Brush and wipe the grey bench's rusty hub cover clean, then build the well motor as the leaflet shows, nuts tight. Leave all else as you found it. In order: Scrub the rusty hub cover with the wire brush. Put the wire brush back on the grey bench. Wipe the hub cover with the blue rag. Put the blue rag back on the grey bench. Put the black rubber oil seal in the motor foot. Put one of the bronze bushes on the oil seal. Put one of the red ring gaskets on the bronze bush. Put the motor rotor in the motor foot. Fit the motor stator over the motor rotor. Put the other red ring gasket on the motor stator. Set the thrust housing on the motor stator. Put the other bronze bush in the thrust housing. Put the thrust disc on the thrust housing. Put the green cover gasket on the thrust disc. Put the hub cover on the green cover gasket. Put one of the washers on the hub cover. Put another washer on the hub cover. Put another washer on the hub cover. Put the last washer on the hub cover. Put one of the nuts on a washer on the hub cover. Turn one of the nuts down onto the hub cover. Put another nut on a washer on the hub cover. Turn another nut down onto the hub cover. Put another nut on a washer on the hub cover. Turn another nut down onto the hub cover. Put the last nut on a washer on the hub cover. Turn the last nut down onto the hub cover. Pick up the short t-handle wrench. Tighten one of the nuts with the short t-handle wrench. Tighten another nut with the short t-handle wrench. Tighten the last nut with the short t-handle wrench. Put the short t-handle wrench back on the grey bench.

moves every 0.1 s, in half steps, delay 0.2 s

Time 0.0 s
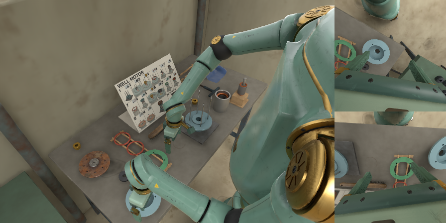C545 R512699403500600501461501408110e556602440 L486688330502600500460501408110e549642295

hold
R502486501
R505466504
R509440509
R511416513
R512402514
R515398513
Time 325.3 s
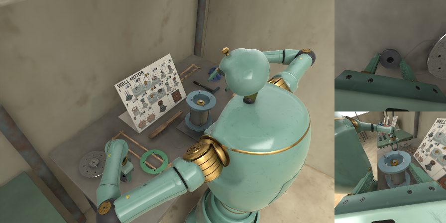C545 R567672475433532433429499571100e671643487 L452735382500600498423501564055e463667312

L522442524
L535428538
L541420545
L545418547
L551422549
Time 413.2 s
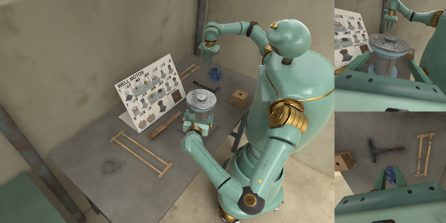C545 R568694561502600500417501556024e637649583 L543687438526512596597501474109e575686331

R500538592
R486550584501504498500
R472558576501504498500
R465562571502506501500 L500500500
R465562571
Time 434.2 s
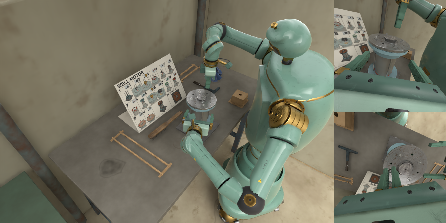C545 R554671466500600502496502400009e572630534 L543688438526512596597501474109e575686331

R479510427497470500500e479504433
R484514441499476502500e484508444
R487516456499486502500e489510457
R493516472499494502500
R496516485
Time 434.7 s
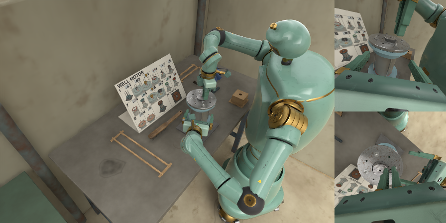C545 R550674449500600501519501402009e567631518 L543687438526512596597501474109e575686331

R498514493
R498510499
R502506501
R502504501
hold
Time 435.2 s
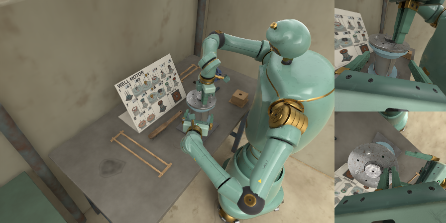C545 R549678447499600501519501402009e566633516 L543688438526512596597501474109e575686331

hold
hold
hold
R503500500
R503502500
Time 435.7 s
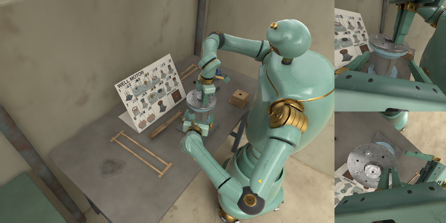C545 R549678447499600501519501402009e566633516 L543687438526512596597501474109e575686331

hold
R501502498
hold
hold
R502500501
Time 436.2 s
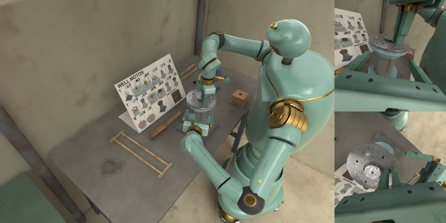C545 R549679447499600501519501402009e566633516 L543688438526512596597501474109e575686331

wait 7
R502500501500510500500
R502500501500520500500
R500500500500532500500
R501500498500544500500
R501500498500556500500
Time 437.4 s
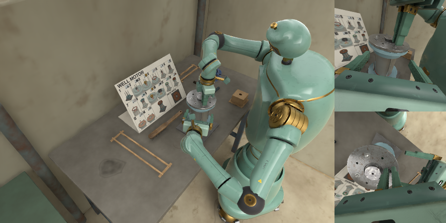C545 R549679447499600501510501401009e566634516 L543688438526512596597501474109e575686331

R503498500500566500500e497518498
R502498501500576500500e495522496
R500500500500582500500e495522496
R500500500500584500500e496520495
R501500498500584500500e498520496
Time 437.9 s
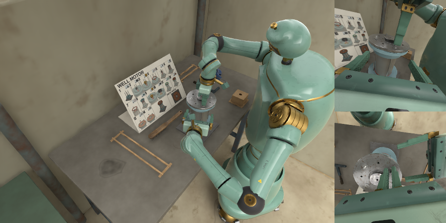C545 R549679446500600501454501411009e565638516 L543688438526512596597501474109e575686331

R503498500502584501500e499520494
R502500501502586501500
R502500501500586500500
R500502500500586500500e498510499
R500500500500584500500e498506499
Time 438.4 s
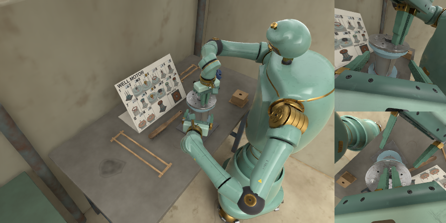C545 R548679445501600501405501468009e565643514 L543688438526512596597501474109e575686331

R502500501500584500500e500500500
R503498500500584500500e500502500
R502500501500586500500e500498500
R502500501500586500500e500498500
R502500501500586500500e500498500
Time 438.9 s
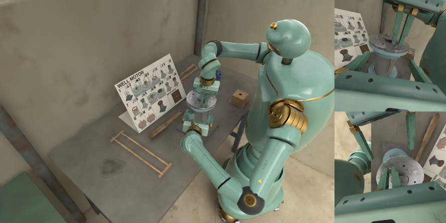C545 R547679445501600500410501543009e564644514 L543688438526512596597501474109e575686331

R503498500500586500500e498502499
R502498501501584498500e500500497
R502498501501584498500e500500497
R503498500502586501500e500500500
R503500500500586500500e500498500
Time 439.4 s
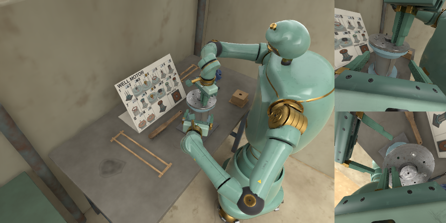C545 R546679446502600499466501594009e564644514 L542687438526512596597501474109e575686331

R502500501500584500500
R503498500500586500500e500498500
R503500500500586500500e500498500
R503500500500586500500e500496500
R503498500500584500500e500502500
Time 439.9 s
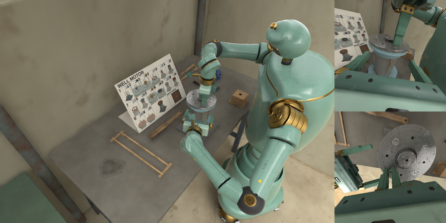C545 R546679447501600499541501591009e564644514 L543688438526512596597501474109e575686331

R502498501500584500500e500500500
R503500500500584500500e500502500
R503500500500586500500e500500500
R502500501501584498500e500498500
R502498501501580498500e500498500
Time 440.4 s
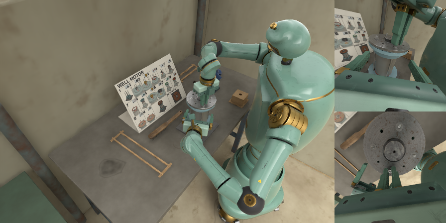C545 R547679448499600499593501537009e564644515 L543688438526512596597501474109e575686331

R503498500500572500500e500506500
R503498500500562500500
R502500501500550500500
R502500501500538500500
R503500500500528500500
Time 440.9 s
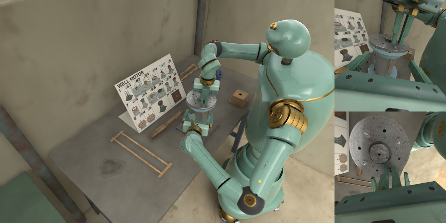C545 R548679448499600500596501473009e564646514 L543687438526512596597501474109e575686331

R503498500500514500500
hold
R502498501500500500500
R502500501
hold
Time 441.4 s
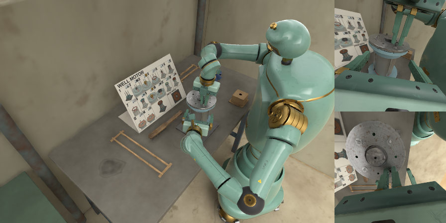C545 R548679448499600500590501457009e564646514 L543688438526512596597501474109e575686331

hold
R502498501
R502496501
hold
R503496500
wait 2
R500498500
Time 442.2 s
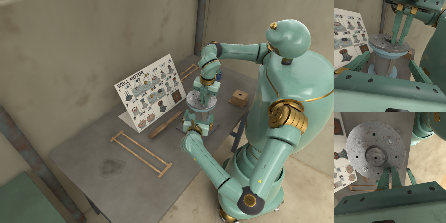C545 R548678448499600500590501457009e564646514 L543687438526512596597501474109e575686331

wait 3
R502500501
R502502501
R502504501
R500504500
R501504498
R503504500
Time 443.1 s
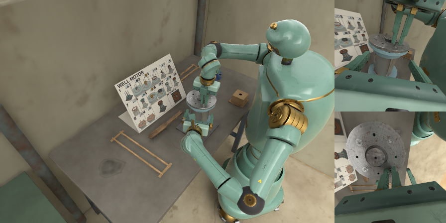C545 R548679448499600500590501457009e564646514 L543687438526512596597501474109e575686331

hold
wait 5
R503500500500500500508
hold
hold
hold
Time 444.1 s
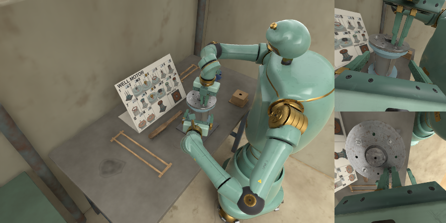C545 R548679448499600500590501457017e564647514 L543688438526512596597501474109e575686331

R500500500500498500500
R500500500500482500500
R502498501500460500500
R502498501500434500500
R500498500500414500500
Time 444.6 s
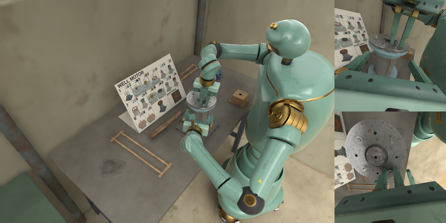C545 R548680448499600500595501470017e564646514 L543688438526512596597501474109e575686331

R500498500500398500500
R500498500500388500500
R502498501500384500500e504478505
R502498501498384499500
R503498500498386499500
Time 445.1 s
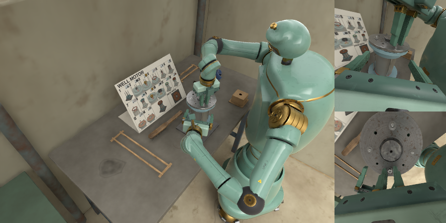C545 R547679448500600499582501557017e565639516 L543687438526512596597501474109e575686331

R500498500500386500500
R500498500500384500500
R500498500500384500500
R502498501499384502500e503484502
R503500500498384499500
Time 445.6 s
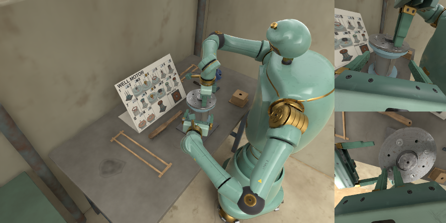C545 R546679447501600500492500600017e566632516 L543688438526512596597501474109e575686331

R501500498498384499500
R500498500500384500500
R502498501500386500500
R502498501500384500500
R500498500498384499500
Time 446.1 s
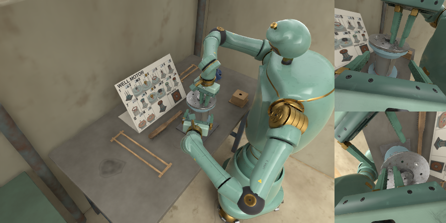C545 R547679445502600501410501543017e567627516 L543687438526512596597501474109e575686331

R500500500498384499500e502494501
R500500500500384500500
R500500500500384500500
R503496500500384500500
R503498500498386499500
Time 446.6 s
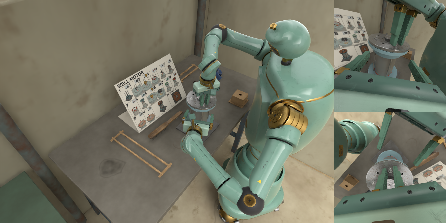C545 R548679446500600502418501443017e568623516 L543687438526512596597501474109e575686331

R500500500498392499500
R500500500500402500500
R502498501500422500500
R503498500500444500496
R500498500500470500500
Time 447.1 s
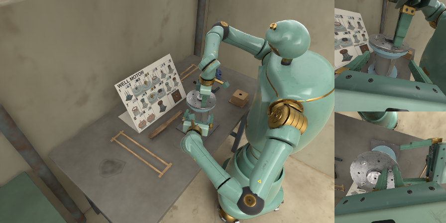C545 R549679447500600501494501400017e570620516 L543688438526512596597501474109e575686331

R500500500500488500496
R502500501500498500496
R502500501500502500497
hold
R502500501500502500500
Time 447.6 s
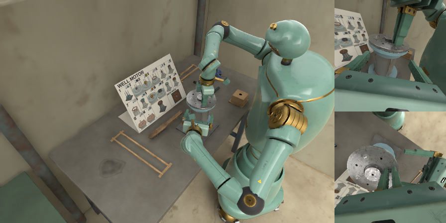C545 R549679447499600501508501400010e570620516 L543688438526512596597501474109e575686331

R502500501500514500497
R502500501500532500500
R502502501500552500500
R502502501502568501500
R502502501502584501500e493516502
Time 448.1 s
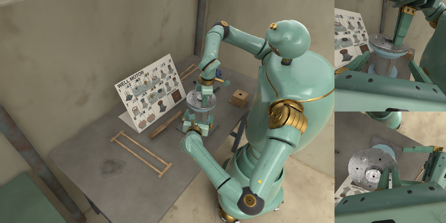C545 R549679447500600501486501401009e569621516 L543687438526512596597501474109e575686331

R502502501500596500500e493518502
R502502501500600500500
R502504501500602500500
R502504501500602500500
R502504501500602500500
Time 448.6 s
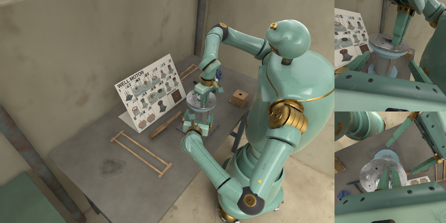C545 R548679445500600502417501444009e568623516 L543688438526512596597501474109e575686331

R503504502500604500500
R503502502500604500500
R503502502500602500500e493524502
R503502502500602500500e493524502
R503502502501604498500
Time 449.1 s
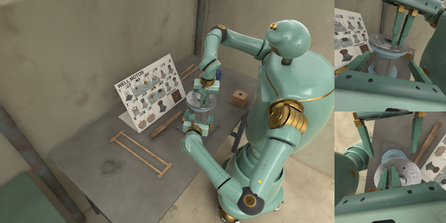C545 R547679445501600501405500532009e567627516 L543688438526512596597501474109e575686331

R503502502501602498500
R503502502500602500500
R503502502500604500500
R503502502500604500500
R503502502501602498500e496526499
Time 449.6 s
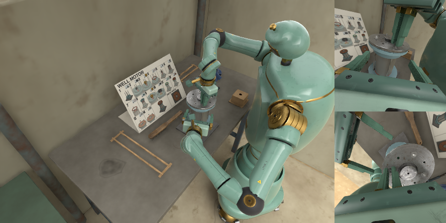C545 R546679446501600499468501595009e566631516 L543687438526512596597501474109e574686331

R503502502501602498500
R503502502500604500500
R502502501500602500500
R503502500500602500500
R503502500501604498500
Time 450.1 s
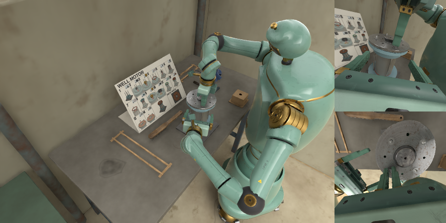C545 R546679448500600499556501583009e565636516 L543688438526512596597501474109e575686331

R503502500501604498500e496532495
R503502500500602500500
R503502500500600500500
R503502500498592499500
R503502500498580499500
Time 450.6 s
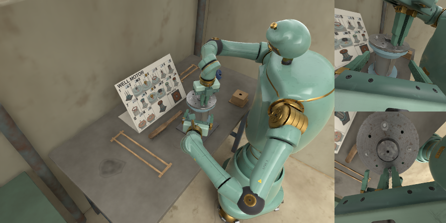C545 R547679448499600500600501505009e565643515 L543687438526512596597501474109e575686331

R502502501500560500500
R502502501500542500500
R502502501500524500500
hold
hold
